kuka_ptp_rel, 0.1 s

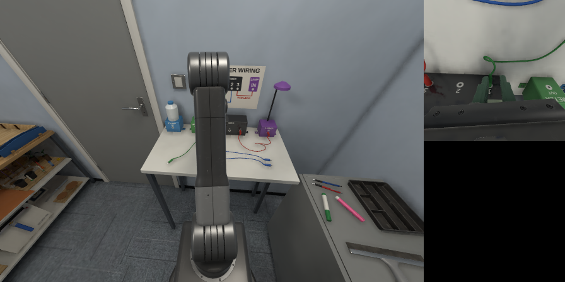R joints -4 41 81 0 37 -1, 670 -19 948, 36 3 -93, -10 100 0, 21. Torso joints 455. Base. Head 1 41. Camera -83 2 1506, 76 2 -65, 2 -100 0

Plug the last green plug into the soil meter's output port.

PTP_REL {A1 0.13, A2 -1.49, A3 1.25, A4 3.76, A5 0.78, A6 -8.97}
